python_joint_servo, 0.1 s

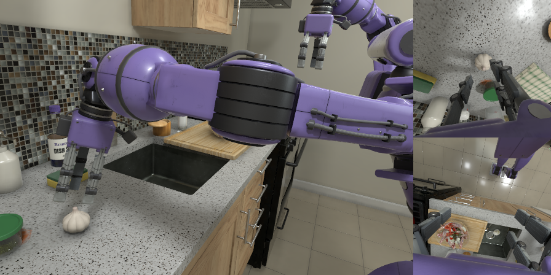R joints 38 130 34 115 -36 104 -128, 344 -229 1275, 0 0 -100, 0 100 0, 128. L joints 112 78 -81 72 84 -82 71, 724 428 1011, 19 22 -96, -77 64 0, 47. Torso joints 405. Camera 260 780 1313, 39 -86 -31, -90 -43 6
right.servo_j([0.663, 2.263, 0.590, 2.012, -0.636, 1.811, -2.229])
right.gripper.move(0.128)
left.servo_j([1.955, 1.363, -1.412, 1.262, 1.473, -1.431, 1.237])
left.gripper.move(0.047)
torso.move(0.405)

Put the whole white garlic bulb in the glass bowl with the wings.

pass
